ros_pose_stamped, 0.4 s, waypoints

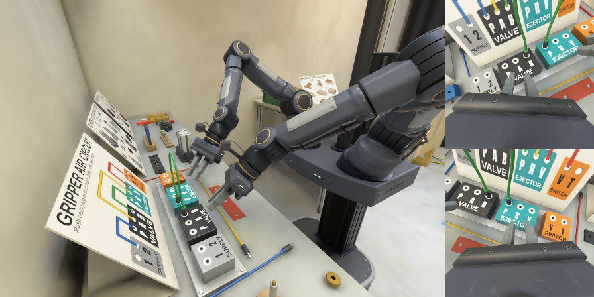R 609 -97 98, 67 15 -73, 38 -91 16, 20. L 610 68 99, 67 -22 -71, -47 -86 -18, 20. Base. Camera 772 477 468, -40 -81 -42, -89 45 -4
right_pose: {position: {x: 0.6094, y: -0.0968, z: 0.0984}, orientation: {x: 0.905, y: 0.209, z: 0.370, w: 0.002}}
right_gripper: {position: 0.0205}
left_pose: {position: {x: 0.6098, y: 0.0682, z: 0.0991}, orientation: {x: 0.887, y: -0.263, z: 0.381, w: 0.010}}
left_gripper: {position: 0.0205}
base: {forward: 0.0000, left: 0.0000, turn_left: 0.000}

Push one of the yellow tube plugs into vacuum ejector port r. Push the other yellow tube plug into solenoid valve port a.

right_pose: {position: {x: 0.5740, y: -0.1382, z: 0.1152}, orientation: {x: 0.929, y: 0.281, z: 0.206, w: 0.128}}
right_gripper: {position: 0.0265}
left_pose: {position: {x: 0.5755, y: 0.0999, z: 0.1152}, orientation: {x: 0.901, y: -0.350, z: 0.222, w: -0.126}}
left_gripper: {position: 0.0255}
base: {forward: 0.0000, left: -0.0001, turn_left: 0.000}
